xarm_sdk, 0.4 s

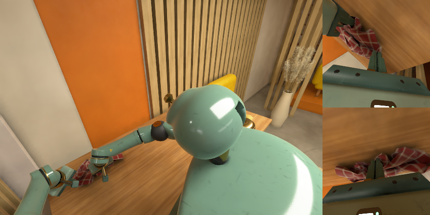R 686 8 794, 45 -10 -89, 23 97 1, 2. L 718 140 830, 32 -39 -87, -7 90 -43, 2. Base. Camera 76 249 1477, 51 -70 -50, -83 -56 -6
right.set_servo_cartesian([686.4, 8.2, 793.7, 179.6, 27.7, 166.3])
right.set_gripper_position(13)
left.set_servo_cartesian([717.8, 140.3, 830.0, -153.7, 14.8, -168.1])
left.set_gripper_position(15)
base.move(0.0, 0.0, 0.0)

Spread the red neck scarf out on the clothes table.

right.set_servo_cartesian([669.9, -23.1, 839.5, 181.6, 26.5, 168.4])
right.set_gripper_position(0)
left.set_servo_cartesian([708.9, 130.2, 862.8, -158.3, 17.5, -168.7])
left.set_gripper_position(0)
base.move(-0.2, 0.1, 0.0)
